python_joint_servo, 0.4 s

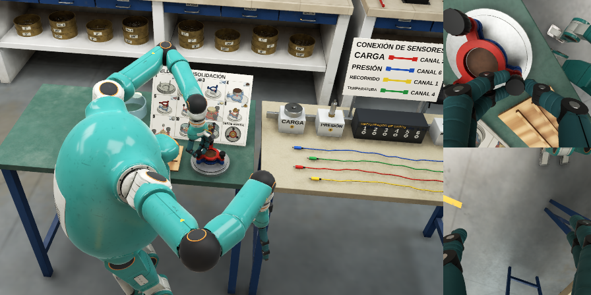R joints 65 111 -54 130 107 -81 -52, 297 -383 162, 0 0 -100, 0 100 0, 126, tips 0 -75 146, 12 74 147, -12 74 147. L joints 92 57 -80 131 -91 81 -64, 318 112 88, 3 0 -100, -93 -37 -3, 16, tips 0 16 145, 12 -17 146, -12 -16 146. Torso joints 485. Base. Camera -185 -1083 1260, 34 67 -66, 91 -42 4
right.servo_j([1.130, 1.932, -0.943, 2.267, 1.872, -1.413, -0.904])
right.gripper.move(0.126)
right.move_thumb(0.000, -0.075, 0.146)
right.move_index(0.012, 0.074, 0.147)
right.move_middle(-0.012, 0.074, 0.147)
left.servo_j([1.605, 0.988, -1.391, 2.287, -1.592, 1.416, -1.123])
left.gripper.move(0.016)
left.move_thumb(0.000, 0.016, 0.145)
left.move_index(0.012, -0.017, 0.146)
left.move_middle(-0.012, -0.016, 0.146)
torso.move(0.485)
base.move(0.000, 0.000, 0.000)

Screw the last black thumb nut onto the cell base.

left.servo_j([1.583, 1.007, -1.374, 2.290, -1.592, 1.405, -1.853])
left.gripper.move(0.001)
left.move_thumb(0.000, 0.009, 0.143)
left.move_index(0.012, -0.010, 0.144)
left.move_middle(-0.012, -0.012, 0.145)
